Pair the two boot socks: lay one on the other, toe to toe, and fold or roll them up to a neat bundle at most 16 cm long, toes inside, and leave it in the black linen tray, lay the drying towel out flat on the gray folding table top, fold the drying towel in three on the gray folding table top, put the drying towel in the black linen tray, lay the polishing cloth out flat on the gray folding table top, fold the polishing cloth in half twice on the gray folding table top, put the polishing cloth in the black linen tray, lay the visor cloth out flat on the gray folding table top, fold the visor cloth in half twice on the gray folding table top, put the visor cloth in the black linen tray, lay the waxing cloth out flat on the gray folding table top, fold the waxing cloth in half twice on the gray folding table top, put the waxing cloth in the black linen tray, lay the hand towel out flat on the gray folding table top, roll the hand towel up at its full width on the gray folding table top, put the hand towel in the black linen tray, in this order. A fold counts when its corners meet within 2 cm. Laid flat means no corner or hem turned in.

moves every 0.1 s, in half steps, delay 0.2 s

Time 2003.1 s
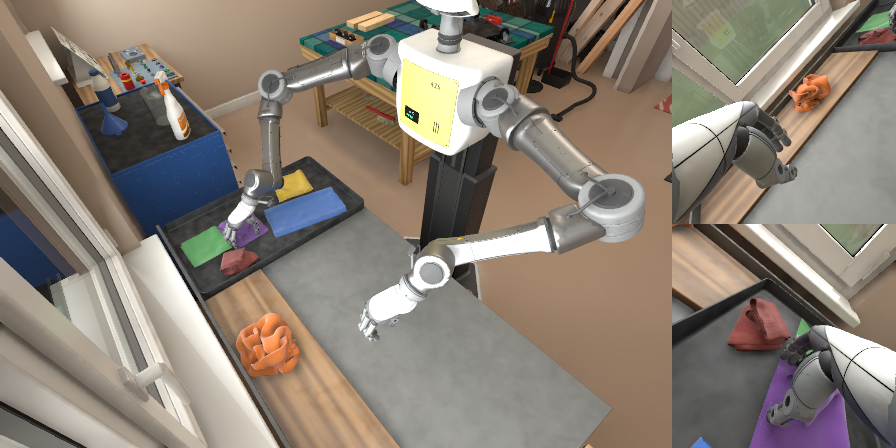C547 R399763487499600502420501440076t511504634i525597635m506597635r489598631e436662574 L512715369499600499596502529030t515472635i524426636m506426635r489426632e620637380

Rt500504500i500495500m500498500r500495500
Rt500510500i500492501m500496500r500493500
Rt500511500r500494500
Rt500508500i500496500m500496500r500495500
Rt500504500m500496500r500495500
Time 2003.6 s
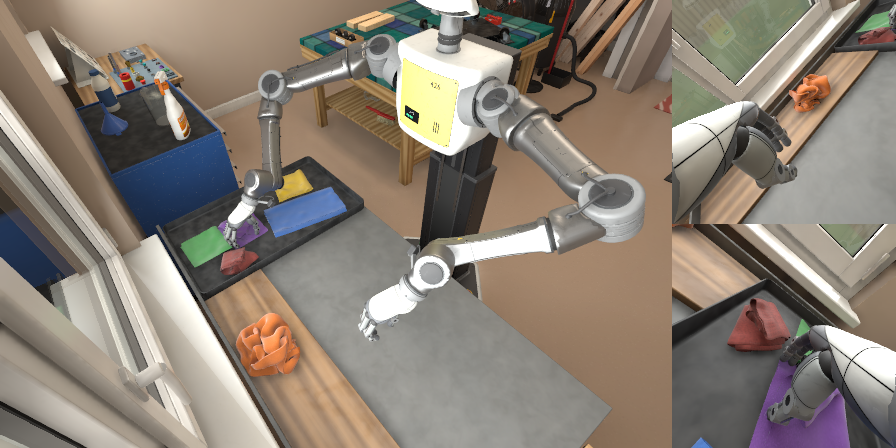C547 R399763487499600502420501441069t512508634i525591636m506595635r489593631e436662574 L511715369499600499596502529030t515472635i524426636m506426635r489426632e620637380

Rt500502500
R507504505t499496500i500505501m501503500r500503501
R510504507t497486501i500512502m501513501r500514501
R511504508t497479499i500521500m500520500r500521500
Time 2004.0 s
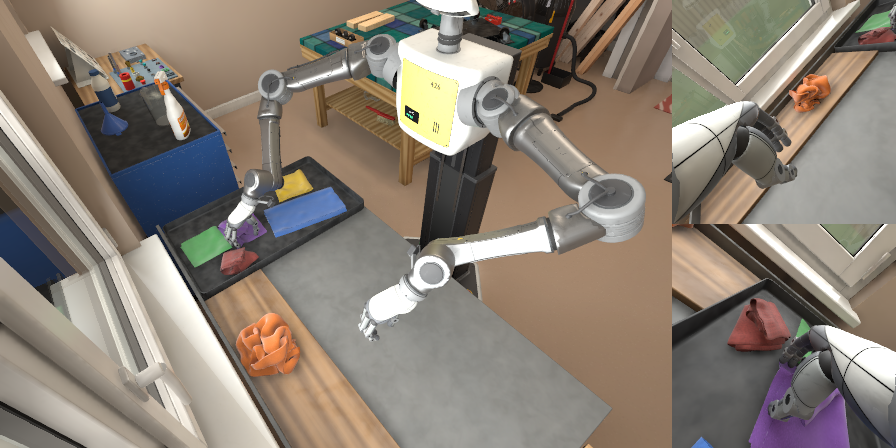C547 R399763487499600503420501441062t512511634i525589635m506591635r489587632e436662574 L512715369499600499596502529030t515472635i524426636m506426635r489426632e620637380

R511506508t497481497m500518499r500517499
R511506508t498487496i500515496m500514499r500512499
R510504507t499492497i500507498m500510499r500506499
Rt500497499i500503499
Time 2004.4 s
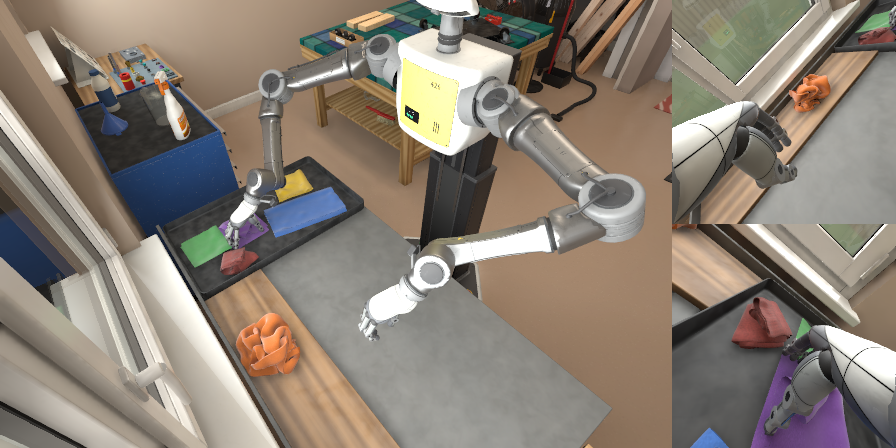C547 R401764488499600502420500441102t509491633i525610636m506610635r489609632e436662576 L512715369499600499596502529030t515472635i524426636m506426635r489426632e620637380

R505502503t500502501i500499500
Ri500498501
Rt500503501m500499501
Rm500498501
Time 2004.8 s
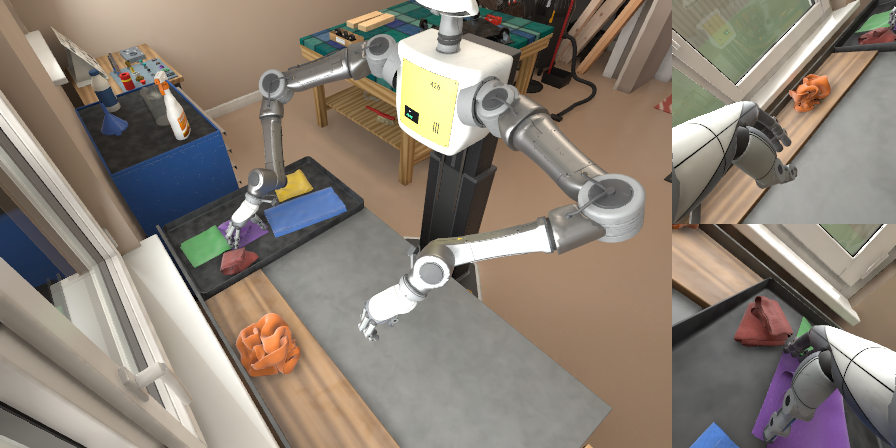C547 R402764489499600502420500441103t508487632i525613635m506618634r489613631e436662577 L511715369499600499596502529030t515472635i524426636m506426635r489426632e620637380

Rm500497501
Rt500501500m500496501
Rm500495501
R502496501t500501500m501495501
R502488501m501494501
R502482501
R500480503m500499500
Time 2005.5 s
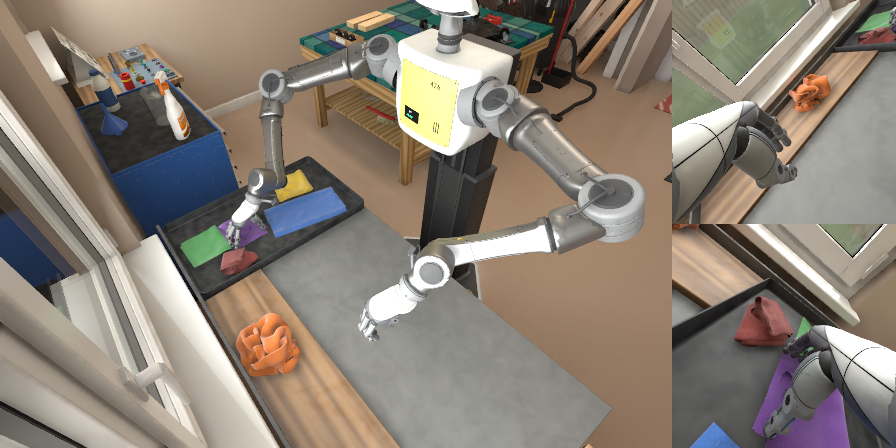C547 R402763489499600502420500441103t509490633i525612635m506615635r489613631e436662577 L511715369499600499596502529030t515472635i524426636m506426635r489426632e620637380

R500482503m499501500
R500482503
R502488501
hold
